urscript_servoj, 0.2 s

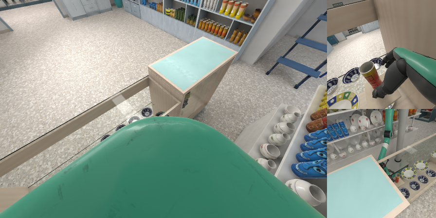R joints -36 11 52 70 -49 -41, 364 465 136, -55 48 -69, 64 77 2, 94, tips 21 -2 154, 30 112 155, 6 112 155. Camera 76 52 1135, 36 40 -85, 75 -67 0
servoj([-0.6268, 0.1856, 0.9042, 1.2176, -0.8630, -0.7151])
rq_move(53)
set_thumb([0.021, -0.002, 0.154])
set_index([0.030, 0.112, 0.155])
set_middle([0.006, 0.112, 0.155])

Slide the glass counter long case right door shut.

servoj([-0.5749, 0.1178, 1.0171, 1.1471, -0.8963, -0.6222])
rq_move(0)
set_thumb([0.022, -0.014, 0.152])
set_index([0.030, 0.126, 0.155])
set_middle([0.006, 0.130, 0.155])
